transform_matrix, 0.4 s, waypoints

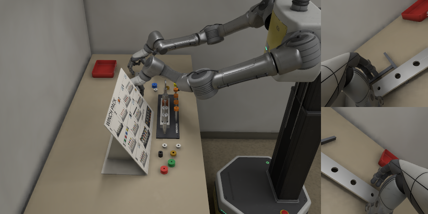R 765 -362 40, 0 0 -100, 100 1 0, 50, tips 13 18 134, 26 84 136, 7 84 135, -11 43 71. L 765 -79 46, 0 0 -100, -100 -1 0, 51, tips 13 -17 134, 26 -85 136, 7 -85 135, -11 -43 71. Base. Camera 582 1278 988, 3 -80 -59, -100 -3 0
right matrix: -0.007 1.000 0.001 0.765 1.000 0.007 0.002 -0.362 0.002 0.001 -1.000 0.040; gripper: 0.050; thumb: 0.013 0.018 0.134; index: 0.026 0.084 0.136; middle: 0.007 0.084 0.135; ring: -0.011 0.043 0.071
left matrix: 0.006 -1.000 0.003 0.765 -1.000 -0.006 -0.002 -0.079 0.002 -0.003 -1.000 0.046; gripper: 0.051; thumb: 0.013 -0.017 0.134; index: 0.026 -0.085 0.136; middle: 0.007 -0.085 0.135; ring: -0.011 -0.043 0.071
base: 0.000 0.000 0.000

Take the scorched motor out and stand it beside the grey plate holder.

right matrix: 0.005 1.000 0.001 0.747 1.000 -0.005 0.004 -0.325 0.004 0.001 -1.000 0.072; gripper: 0.040; thumb: 0.014 0.026 0.133; index: 0.025 0.077 0.135; middle: 0.007 0.079 0.135
left matrix: 0.006 -1.000 0.001 0.764 -1.000 -0.006 -0.002 -0.078 0.002 -0.001 -1.000 0.136; gripper: 0.052; thumb: 0.013 -0.016 0.134; index: 0.026 -0.084 0.136; middle: 0.007 -0.084 0.135; ring: -0.011 -0.043 0.070
